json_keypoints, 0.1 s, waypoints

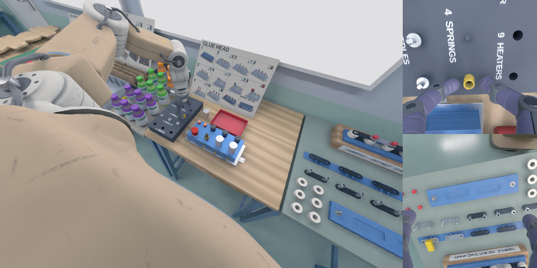R 452 -432 275, 0 0 -100, 0 100 0, 126, tips 0 -74 146, 0 74 147. L 371 464 18, 0 0 -100, 97 23 0, 24, tips 0 20 147, 0 -20 147. Base. Head 44 55. Camera 69 51 571, 41 40 -82, 70 -72 0
{"right": {"points": [452.1, -431.5, 395.2, 451.8, -504.6, 275.2, 451.8, -358.5, 275.1], "thumb": [0.0, -74.4, 146.1], "index": [0.0, 73.6, 146.7]}, "left": {"points": [370.6, 464.2, 138.2, 392.1, 469.2, 18.3, 349.4, 459.4, 18.2], "thumb": [0.0, 20.3, 146.5], "index": [0.0, -20.1, 147.1]}, "base": [0.0, 0.0, 0.000], "head": [0.769, 0.961]}

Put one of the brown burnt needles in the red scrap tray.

{"right": {"points": [452.0, -431.4, 395.3, 451.8, -504.4, 275.3, 451.8, -358.3, 275.3]}, "left": {"points": [370.2, 464.6, 138.5, 393.4, 470.1, 18.6, 347.3, 459.7, 18.5], "thumb": [0.0, 22.9, 146.4], "index": [0.0, -22.2, 147.0]}, "base": [0.6, 0.0, 0.000], "head": [0.762, 0.959]}
